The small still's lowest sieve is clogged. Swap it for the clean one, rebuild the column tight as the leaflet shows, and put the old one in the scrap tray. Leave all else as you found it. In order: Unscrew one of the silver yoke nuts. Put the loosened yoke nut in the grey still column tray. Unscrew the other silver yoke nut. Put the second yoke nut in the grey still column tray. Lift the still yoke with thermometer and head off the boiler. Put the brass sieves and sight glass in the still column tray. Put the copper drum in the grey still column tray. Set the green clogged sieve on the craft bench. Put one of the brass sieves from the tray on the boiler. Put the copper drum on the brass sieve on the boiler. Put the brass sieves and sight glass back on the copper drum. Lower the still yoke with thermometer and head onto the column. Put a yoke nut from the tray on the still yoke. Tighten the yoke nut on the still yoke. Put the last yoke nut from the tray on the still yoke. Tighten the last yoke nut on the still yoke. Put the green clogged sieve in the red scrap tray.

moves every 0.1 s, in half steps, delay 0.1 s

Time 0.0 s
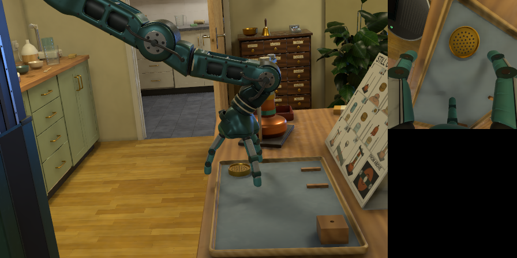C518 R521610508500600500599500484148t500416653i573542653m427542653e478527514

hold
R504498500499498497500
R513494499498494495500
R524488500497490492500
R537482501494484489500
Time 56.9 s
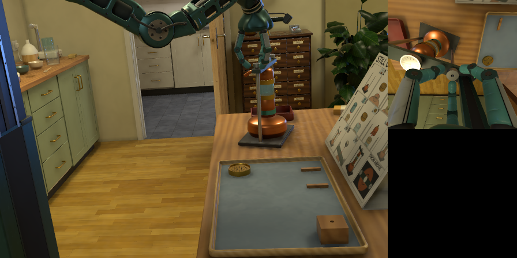C518 R542556575500600501432500426036t500474653i523513653m477513652e472524544

R500500500498550499500
R500498500500528500500
hold
hold
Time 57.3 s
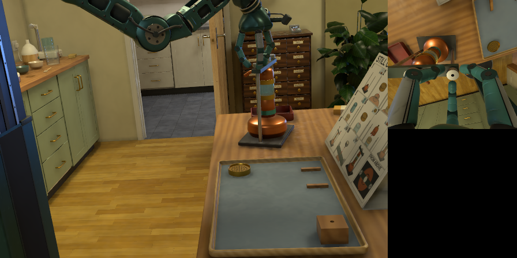C518 R542555575500600500417500445036t500474653i523513653m477513652e470525545

hold
Rt500505500i495497500m503498501
hold
Rt500505500m504498500
Rt500505500i495497500m505497500
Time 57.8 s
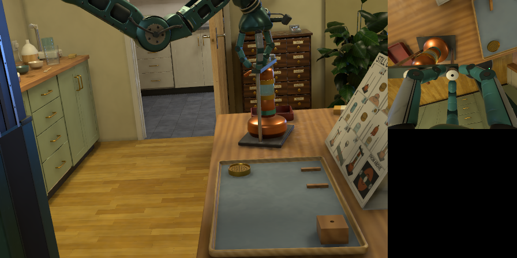C518 R542555575500600500417500444028t500478653i519511653m479512653e470525545

R500500500t500505500i495497500m505497500
Rt500501500i499500500m505497500
R499502502500492500500i500500499m505497499
R499502502500478500500t500506497i492495496m506496497
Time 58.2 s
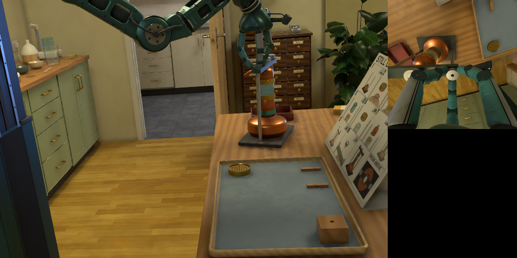C518 R542555575500600500417500444023t500480653i518510654m483510653e470525545

R500500500500460500500t500511495i486492493m510494494
R501500498500442500500t500512495i484491493m510494494
R500498500500432500500
R500498500500428500500i486491493
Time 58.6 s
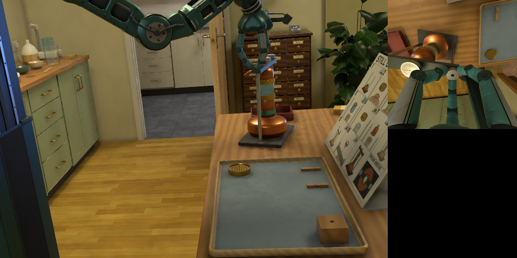C518 R542556575500600500440500420020t500481652i517510653m485509652e473523543

R500498500500428500500i486491493
R500496500502428501500i486491493
R500496500502428501500t500510496i486491493
R500496500500426500500t500511495i485490492m511494494
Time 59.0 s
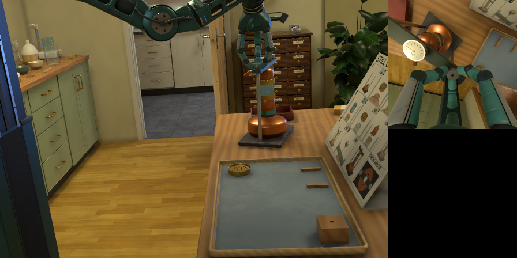C518 R542555574500600500487500401020t500482652i517510653m485509652e479515542

R500496500500426500500t500512495i484490491m513493493
R500496500500428500500t500514494i482489490m515492492
R499496502500436500500i482488489m516491491
R501496503500450500500i482488489
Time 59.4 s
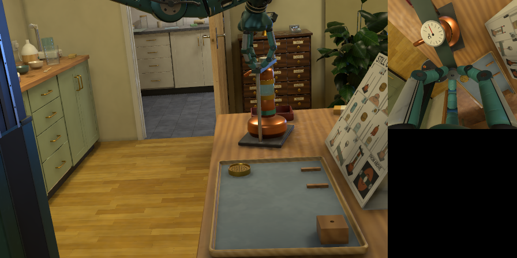C518 R542555574500600500543500410020t500482652i516510653m485509652e485502543

R499496502502468501500i482488490
R499496502500484500500
hold
R499496502500500500500
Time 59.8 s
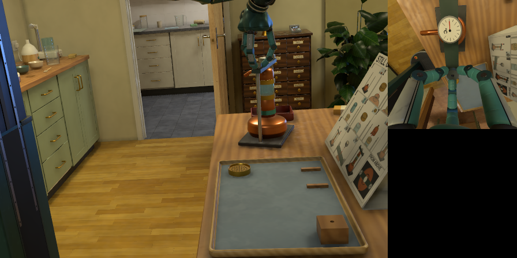C518 R542555574500600500556500417020t500482653i516509653m485509652e488493544

hold
hold
R499498502t500507497i491494495m508496496
R499500502t500501500i500500501m501500500
Rt500499500i501500500m499500500
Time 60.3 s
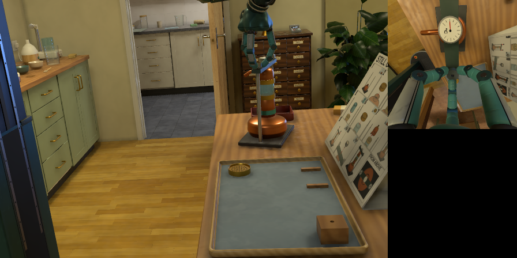C518 R542555574500600500556500417021t500482653i517510653m484509653e488493544

R499500502500502500500t500498500i501501500m499501500
R499502502500518500500t500498499i501501499m499501499
R500504500500536500500t500497499i502501499m498501499
R499504497500560500500t500494500i505503499m495503499
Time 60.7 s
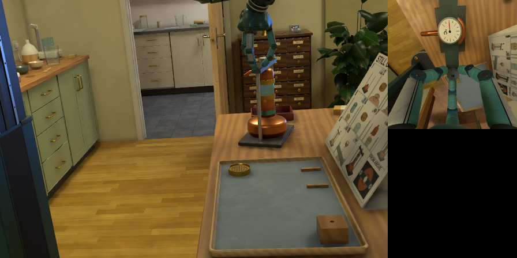C518 R542555575500600500549500413026t500480652i519511653m482511653e486500543

R499502497500578500500m494503499
R498500499500586500500i503502500m496502500
R500500500500588500500
R500500500500586500500m500500501
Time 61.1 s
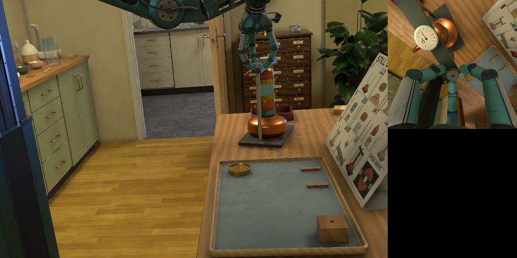C518 R542555574500600500496500400036t500474653i523513653m477513652e478516542

R499500502500586500500
R499500502500588500500
R500500500500586500500
R498500499500570500500
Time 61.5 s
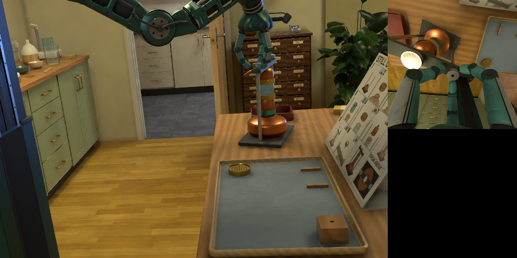C518 R542556575500600500438500422036t500474653i523513653m477513653e472524544

R498500499498550499500
R499500502498526499500
hold
hold
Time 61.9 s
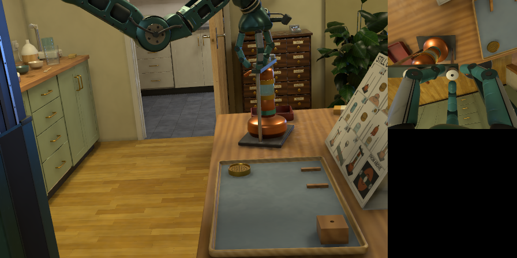C518 R542555575500600500417500444036t500474653i523513653m477513653e470525545

R500500500500500500500
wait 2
Rt500506500i495497500m505497500
hold
Rt500506500i495497500m505497500
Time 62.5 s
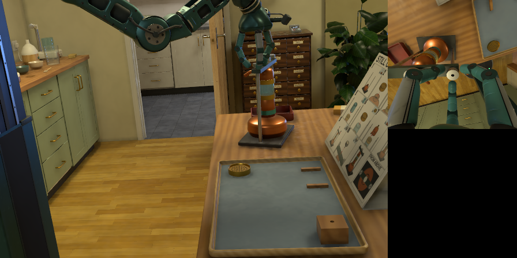C518 R542555575500600500417500444032t500477653i521512653m479512653e470525545

Rt500506500i495497500m505497500
Rt500506500i495497500m505497500
Rt500500499i499500499m505497499
R498500499500492500500t500503498i496498498m502499499
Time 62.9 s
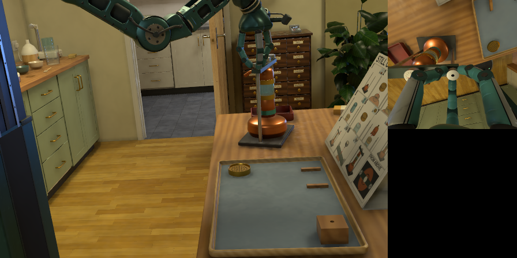C518 R542555575500600500417500444022t500481654i518510654m484509653e470525546

R498500499500478500500t500509496i490494495m508495496
R501500498500460500500t500513495i485491493m512493494
R501498498500442500500i486492493
R498498499500432500500
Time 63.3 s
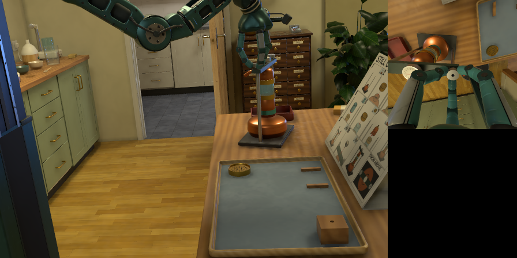C518 R542556575500600500430500429020t500482653i517510653m485509653e472524544

R498498499500428500500t500512495i485491493m513492493
R501498498502428501500t500511495i487492493m511493493
R501498498502428501500t500512495i486492493m512493493
R501496498500428500500t500511495i487492493
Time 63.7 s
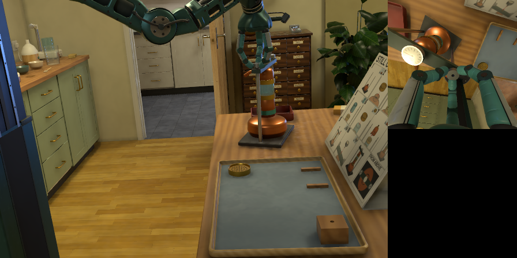C518 R542556575500600500481500402020t500482653i517510653m485509652e477517542

R500496500500428500500t500512494i485491492m513492493
R502496501500428500500t500514494i484490491m515491492
R502496501500426500500t500515493i482489490m516490491
R500494500500434500500
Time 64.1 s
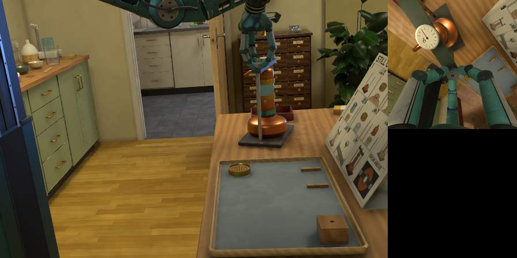C518 R542555574500600500526500403020t500482653i517510653m485509652e484505543

R500494500500450500500i483489490
R499496502500468500500i483489490
hold
hold
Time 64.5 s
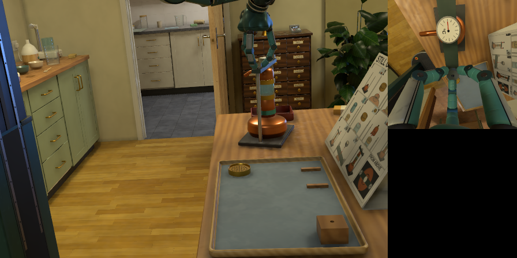C518 R542555574500600500555500417020t500483653i517510653m485509652e487494544

R500496500500500500500
hold
hold
hold
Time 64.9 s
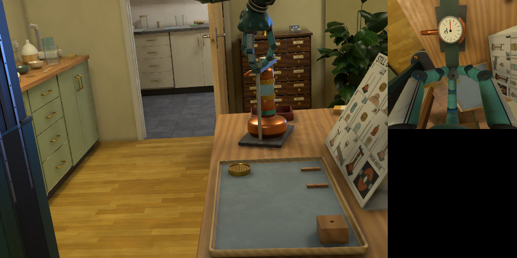C518 R542555574500600500556500417020t500483653i517510653m485509652e487494544

R500498500t500507497i491494496m509495496
R500500500t500501500i499500500m501500500
Rt500499500i501500500m499500500
R500500500500502500500t500499500i501501500m499501500
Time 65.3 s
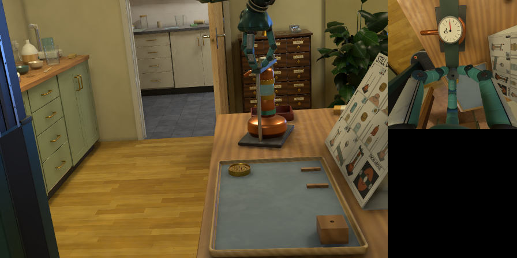C518 R542555574500600500556500417023t500481653i518510653m483510653e488493544

R502502501500516500500t500498499i502501499m498501499
R500502500500536500500t500497499i502501499m498501499
R498502499500560500500t500493499i505503499m494503499
R498500499500578500500t500494500i504502500
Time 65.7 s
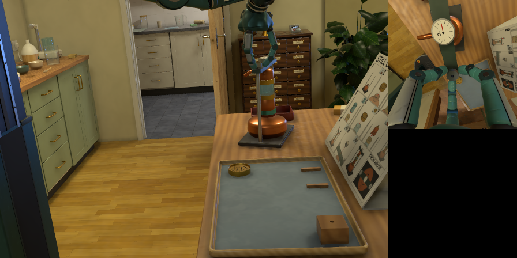C518 R542555575500600500534500406029t500477652i520512652m480511652e484505543

R498500499500586500500m496502500
R497500501500586500500
R499502502500586500500
R499502502500588500500
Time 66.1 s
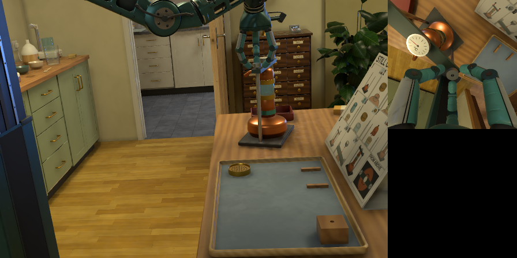C518 R542555575500600500473500404036t500474652i523513652m477513652e476518542

R500500500500586500500
R500498500500584500500
R499498502500570500500
R499500502500550500500
